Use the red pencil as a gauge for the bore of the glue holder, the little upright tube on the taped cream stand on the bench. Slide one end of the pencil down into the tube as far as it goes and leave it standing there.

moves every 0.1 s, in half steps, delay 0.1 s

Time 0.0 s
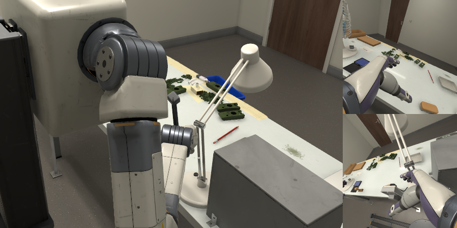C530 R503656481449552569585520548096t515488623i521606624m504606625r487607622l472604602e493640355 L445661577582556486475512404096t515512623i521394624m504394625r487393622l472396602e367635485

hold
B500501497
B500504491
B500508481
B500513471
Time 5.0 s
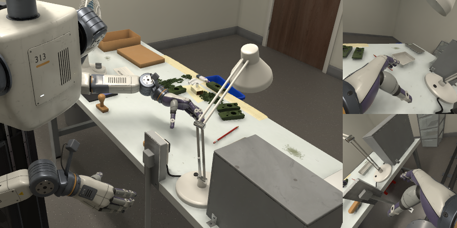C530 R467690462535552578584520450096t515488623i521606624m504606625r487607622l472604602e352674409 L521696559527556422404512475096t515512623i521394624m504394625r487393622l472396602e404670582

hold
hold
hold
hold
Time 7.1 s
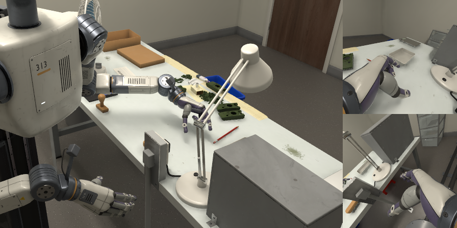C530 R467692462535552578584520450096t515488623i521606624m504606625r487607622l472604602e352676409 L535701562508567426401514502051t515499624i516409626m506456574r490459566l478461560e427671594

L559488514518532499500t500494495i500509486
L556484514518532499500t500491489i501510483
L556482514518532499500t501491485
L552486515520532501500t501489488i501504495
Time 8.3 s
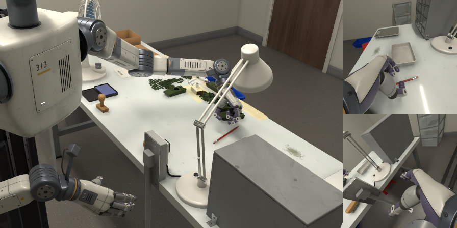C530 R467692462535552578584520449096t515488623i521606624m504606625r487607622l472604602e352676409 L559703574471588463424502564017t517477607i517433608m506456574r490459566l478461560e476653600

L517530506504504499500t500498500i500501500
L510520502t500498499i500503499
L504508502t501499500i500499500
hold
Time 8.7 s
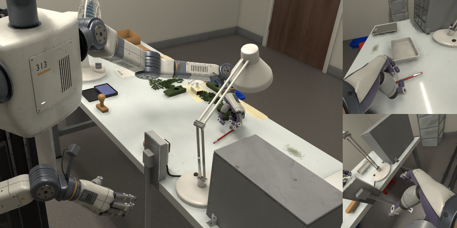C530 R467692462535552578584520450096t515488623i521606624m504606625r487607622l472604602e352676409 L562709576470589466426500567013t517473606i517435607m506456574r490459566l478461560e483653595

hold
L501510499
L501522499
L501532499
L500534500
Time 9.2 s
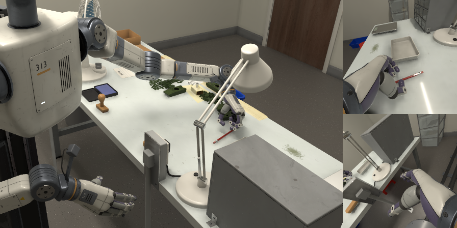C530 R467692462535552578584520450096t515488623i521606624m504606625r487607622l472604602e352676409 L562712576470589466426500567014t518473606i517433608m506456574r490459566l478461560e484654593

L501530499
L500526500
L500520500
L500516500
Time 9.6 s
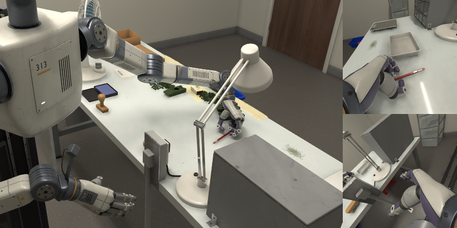C530 R467692462535552578584520450096t515488623i521606624m504606625r487607622l472604602e352676409 L562717576470589466426500567014t518473606i517433608m506456574r490459566l478461560e486655590

L500512500
L500508500
Lt499500501
hold
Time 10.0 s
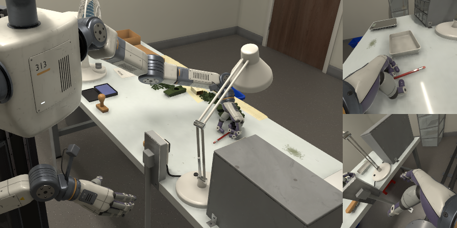C530 R467692462535552578584520450096t515488623i521606624m504606625r487607622l472604602e352676409 L563719576470589466426500567014t518474606i518433607m506456574r490459566l478461560e486655590

hold
Lt499495501i500504501
Lt499495500
Li500505500
Li500505500
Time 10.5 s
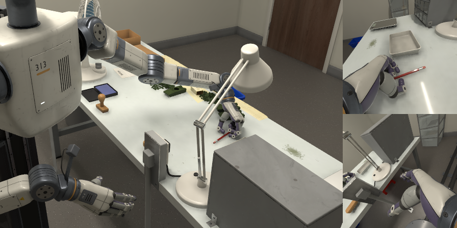C530 R467692462535552578584520450096t515488623i521606624m504606625r487607622l472604602e352676409 L563719576470589467426500567008t518469606i518436608m506456574r490459566l478461560e487655590

Li500505500
Lt499502500i500505500
Lt499504500i500505500
Lt499504501
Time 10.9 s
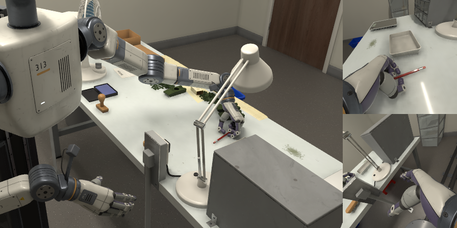C530 R467692462535552578584520450096t515488623i521606624m504606625r487607622l472604602e352676409 L563719576470589466426501567005t518469605i518442607m506456574r490459566l478461560e487655590

Li500504501
Li500504501
Li501504500
Lt500500501i500501500
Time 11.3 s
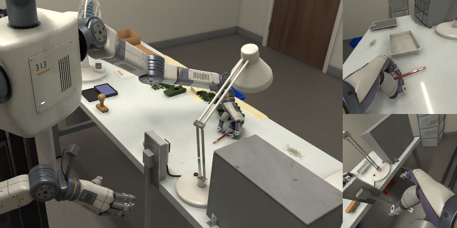C530 R467692462535552578584520450096t515488623i521606624m504606625r487607622l472604602e352676409 L563719576470589466426501567004t518471606i519447608m506456574r490459566l478461560e487655590

L496504501t500497500i500502499m500500498r500500498l501500498
L497496500t500496499i500502498m500500497r500500497
L497488500i501503498m500500497l501500497
L500482500t500497499i501503499m500500497r500500497l501500497
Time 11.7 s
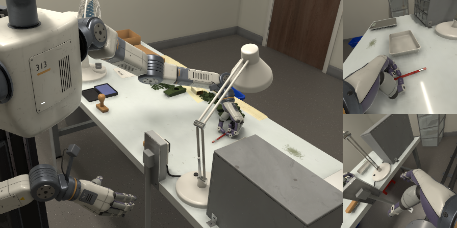C530 R467692462535552578584520450096t515488623i521606624m504606625r487607622l472604602e352676409 L562718576470589467426500567000t518467605i519448606m506456571r490460563l479461558e486655591

L500478500t500499500i500502500m500500497r500500497
L500474500m500500497l500499498
L500478500r500499498
L500488500i501503499
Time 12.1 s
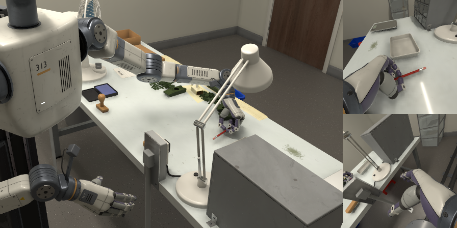C530 R467692462535552578584520450096t515488623i521606624m504606625r487607622l472604602e352676409 L562713576470589467426500567000t518467606i519448607m506456568r490459561l479460555e484654593

Lt500499500
hold
L500500500
L500490503
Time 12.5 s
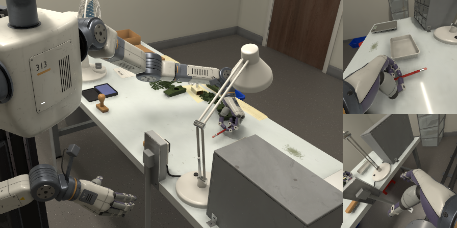C530 R467692462535552578584520450096t515488623i521606624m504606625r487607622l472604602e352676409 L562713576470589467426500567000t518467606i520449608m506456568r490459560l479460555e484654593

L500472506503500497500
L497456511510500491500
L492446518519498482500e446478557
L486444529526498479500
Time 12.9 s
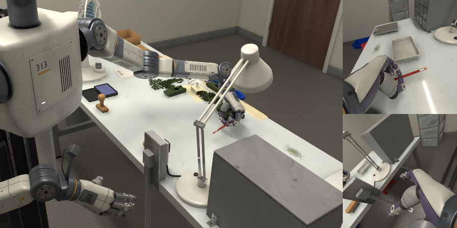C530 R467692462534552578584521450096t515488623i521606624m504606625r487607622l472604602e352676409 L562705578476593473425500567000t518467606i520449608m506456568r490459560l479460555e478652600

L486446538528498477500
L485450546527498476500
L485452555528498474500
L480456561528498474500
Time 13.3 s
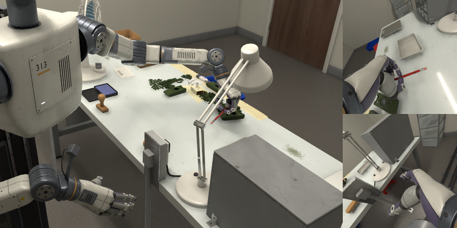C530 R467692462535552578584520450096t515488623i521606624m504606625r487607622l472604602e352676409 L560695588493599492424500565000t518467606i520449608m506456568r490459560l479460555e465646610

L478458568527500476500
L477464575528500477500t499497499i500504498
L478466583528498477500i500504497
L476470587528498477500t500496498i501505497m500500499r499499499l500499499
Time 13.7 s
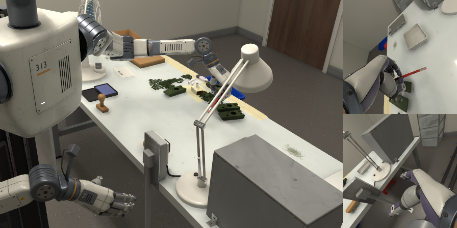C530 R467692462535552578584520450096t515488623i521606624m504606625r487607622l472604602e352676409 L556687602509599510424500565000t518466607i519449608m506456568r490459560l479460555e456645614

L476474587528498477500m500499498r499499498
L476478590529498476500l500499498
L475482591529498476500m500500498
L473486592529498476500m500500499
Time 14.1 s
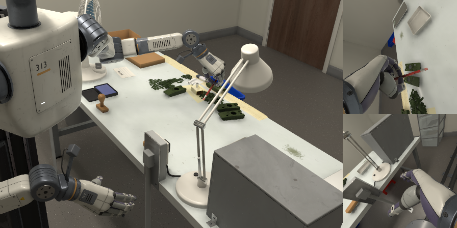C530 R467692462535552578584520450096t515488623i521606624m504606625r487607622l472604602e352676409 L551681624527591532423501564000t518466607i521449608m506455565r490458558l478459553e442648614

L475488591528498474500
L476492590527498476500t499498499i499504497m500500501
L476496590528498477500t500499499r500500501l500501501
L478500585529496476500m500500502
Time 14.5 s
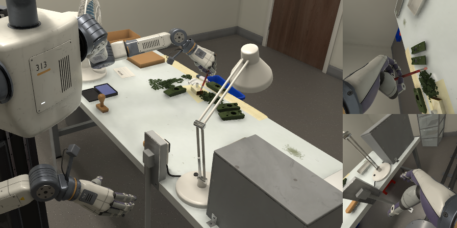C530 R467692462535552578584520450096t515488623i521606624m504606625r487607622l472604602e352676409 L547679643541577549422502563000t518466607i519448608m506456566r490458558l478459553e434652612

L478504583529496476500r500501502l501501502
L479508578529498476500
L481512574529498476500
L483514564525498477500
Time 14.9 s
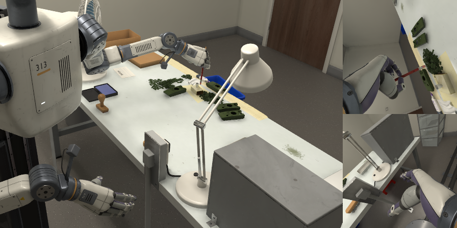C530 R467692462535552578584520450096t515488623i521606624m504606625r487607622l472604602e352676409 L543679660552557564422503562000t518466607i519449608m506456567r490459560l479460555e430658607

L488514549522498480500
L491514538515500487500
L493514531509500495500
L495510521
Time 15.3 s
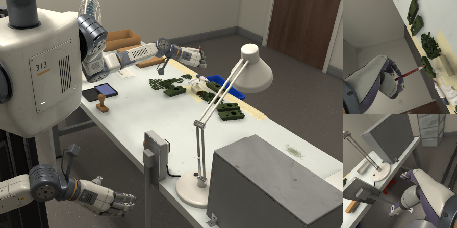C530 R467692462535552578584520450096t515488623i521606624m504606625r487607622l472604602e352676409 L541682670557544569422504562000t518466607i519448608m506456567r490459560l479460555e431662604

L498504510
hold
L500500500
hold
L500504500503500500500
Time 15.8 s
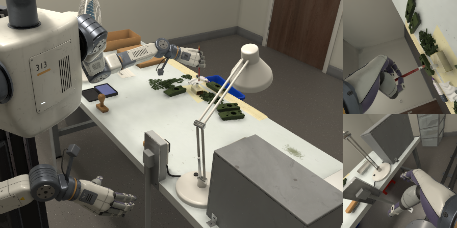C530 R467692462535552578584520450096t515488623i521606624m504606625r487607622l472604602e352676409 L541682671557544570422503562000t518466607i519448608m506456567r490459560l479460555e432662604

L499510501508500503500
L496514501511500506500
L496514501510500505500
L499514501507500502500
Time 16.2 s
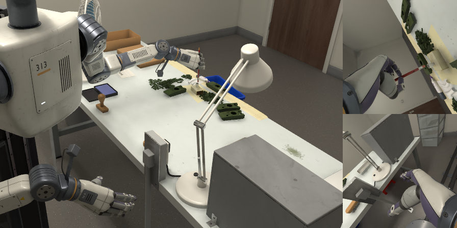C530 R467692462535552578584520450096t515488623i521606624m504606625r487607622l472604602e352676409 L540685671556541572422497562000t518466607i519448608m506456567r490459560l479460555e431663603

L500514503
L500512500501500501500
L500512500
L500510500
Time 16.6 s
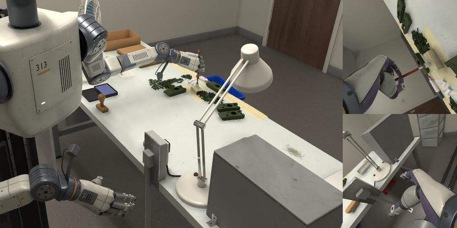C530 R467692462535552578584520450096t515488623i521606624m504606625r487607622l472604602e352676409 L540687671555540573422496562000t518466607i519448608m506456567r490459560l479460555e432664602

L500506500
hold
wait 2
L500508500
L500514500
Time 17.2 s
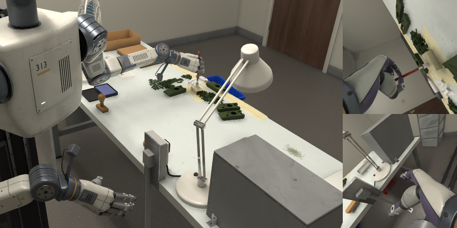C530 R467692462535552578584520450096t515488623i521606624m504606625r487607622l472604602e352676409 L540688671555540573422496562000t518466607i519448608m506456567r490459560l479460555e432664602

L500518500
L500514500
L500514500
L500510500
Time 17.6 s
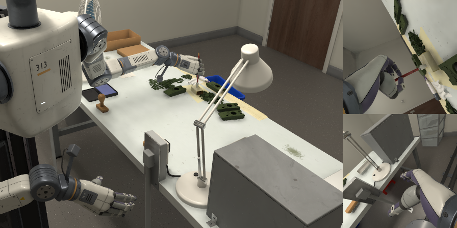C530 R467692462535552578584520450096t515488623i521606624m504606625r487607622l472604602e352676409 L540691671555540573422496562000t518466607i519448608m506456567r490459560l479460555e433665601

hold
hold
Lt499498498i501505497m500501501
hold
Lt499498499i501504498
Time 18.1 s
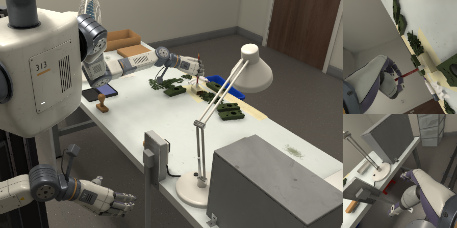C530 R467692462535552578584520450096t515488623i521606624m504606625r487607622l472604602e352676409 L540692671555540573422496562000t518466607i519448608m506457568r490459560l479460555e433666601

Lt500499499i500501499m500499499
Lt501501500i500499500
Lt501504501i500497500
Lt500506501i499495500
L500500500t499515501i498481500m500500502r500500502l500500502
Lt497514500i497480500l500501504
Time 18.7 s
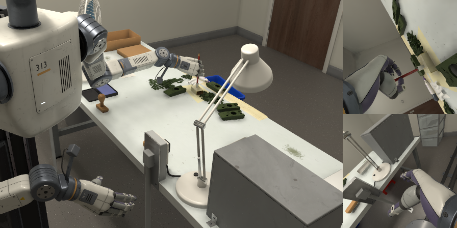C530 R467692462535552578584520450096t515488623i521606624m504606625r487607622l472604602e352676409 L540692671555540573422496562006t518471607i519444608m506456567r490459560l479460555e433666601

Li498483499m500500502r500500502
Lt499503499m500501505r500500502l500500502
Lt500500499r500500502l500500502
Lt500500499m500501505r500500502
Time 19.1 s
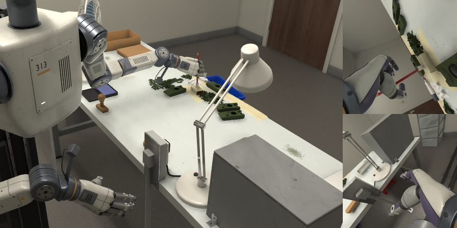C530 R467692462535552578584520450096t515488623i521606624m504606625r487607622l472604602e352676409 L540692671555540573422496562027t516483607i516424607m506456571r490459563l478461558e433666601

Lm500500502r500500502
hold
Lr500501501
L499500499
L489498485
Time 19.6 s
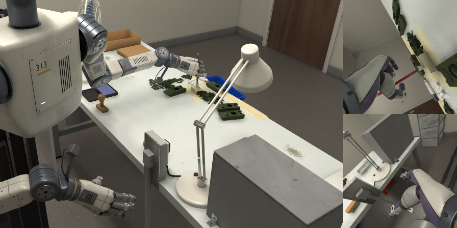C530 R467692462535552578584520450096t515488623i521606624m504606625r487607622l472604602e352676409 L540692671555540573422496562027t516483606i516424607m506457574r490459566l478461560e433666601

L476496468
L461490452e436502486
L453482440
L452470438
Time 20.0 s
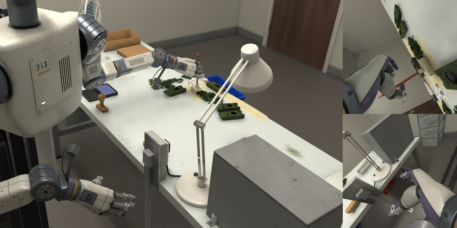C530 R467692462535552578584520450096t515488623i521606624m504606625r487607622l472604602e352676409 L534691664555540573421495562027t516483606i516424607m506457574r490460566l478461560e421666598

R500500500 L457462441
L467456455
L475458466
L484466479
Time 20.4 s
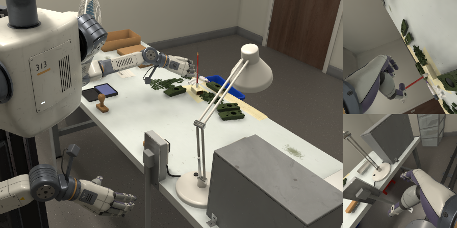C530 R467692462535552578584520450096t515488623i521606624m504606625r487607622l472604602e352676409 L526683653555540573421496562027t516483606i516424607m506457574r490460566l478461560e410665594

L491476487
L496488493
hold
L500500500
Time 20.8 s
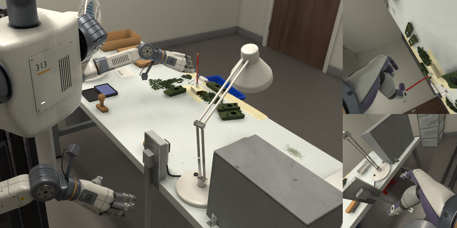C530 R467692462535552578584520450096t515488623i521606624m504606625r487607622l472604602e352676409 L524679650555540573421496562027t516483606i516424607m506457574r490460566l478461560e408665594

hold
hold
hold
hold
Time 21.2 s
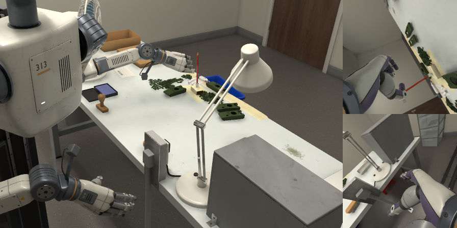C530 R467692462535552578584520450096t515488623i521606624m504606625r487607622l472604602e352676409 L524678650555540573422496562027t516483606i516424607m506457574r490460566l478461560e408665594

hold
hold
hold
hold
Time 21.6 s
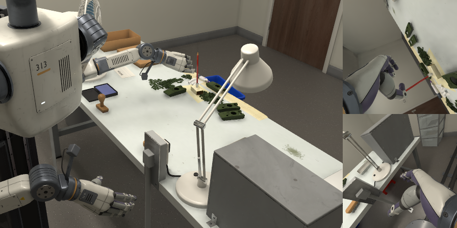C530 R467692462535552578584520450096t515488623i521606624m504606625r487607622l472604602e352676409 L524679650555540573422496562027t516483606i516424607m506457574r490460566l478461560e408665594

done
